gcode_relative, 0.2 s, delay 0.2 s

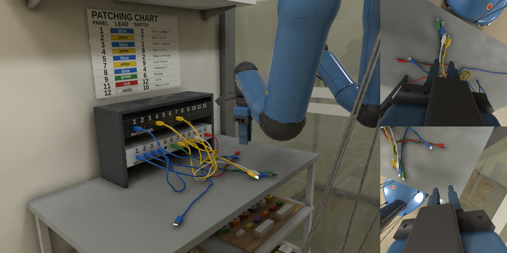R 386 -340 219, 38 7 -92, 56 -81 17, 24. L 420 -91 139, 5 -7 -100, -24 97 -8, 24. Base. Camera -140 761 437, 67 -70 -24, -73 -69 -4

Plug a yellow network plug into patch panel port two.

T2 G91 G1 X0.1 Y-0.5 Z-15.4 A0.3 B0.0 C-0.1 S23.7
